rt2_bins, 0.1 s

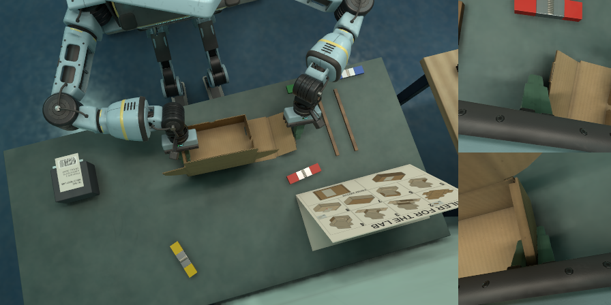R 554 -106 823, 44 -3 -90, -7 -100 0, 9. L 573 290 831, 45 -11 -88, -6 -99 10, 0. Base. Camera 805 -29 1986, -20 6 -98, 26 97 1

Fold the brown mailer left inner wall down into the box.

0 128 128 128 128 128 128 255 128 126 133 128 128 128 204 128 128 128
